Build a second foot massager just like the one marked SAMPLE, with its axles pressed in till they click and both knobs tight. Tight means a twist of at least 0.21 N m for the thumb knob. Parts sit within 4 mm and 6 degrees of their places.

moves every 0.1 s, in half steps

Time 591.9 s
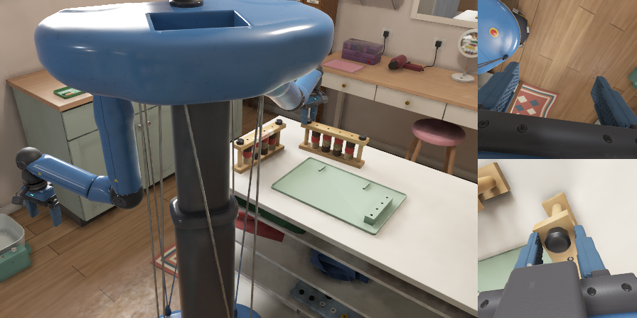C532 R579712674501600499571500571044e547652601 L343730524499600500409499542094e418689505

R500498498500418500500
R500498500500440500500
R500500500500468500500
hold
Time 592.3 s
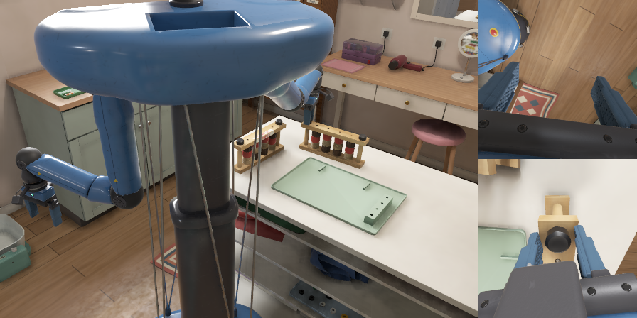C532 R579712674501600500540500592044e547652601 L343730524499600500409499542094e418689505

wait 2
R500498500500500500460
R500498500500500500460
R500500500500500500460
hold
R500498500500500500460
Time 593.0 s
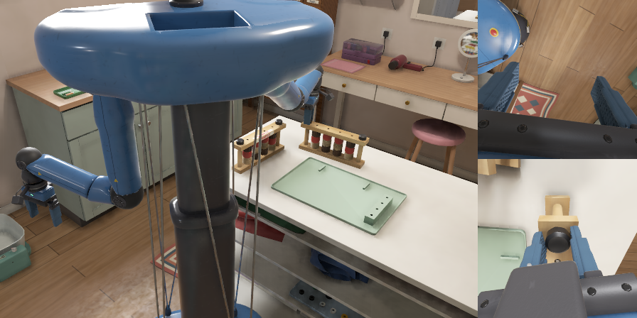C532 R579712674501600500540500592030e547652601 L343730524499600500409499542094e418689505

hold
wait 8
R500500500
R500502498
R500504498500510500500
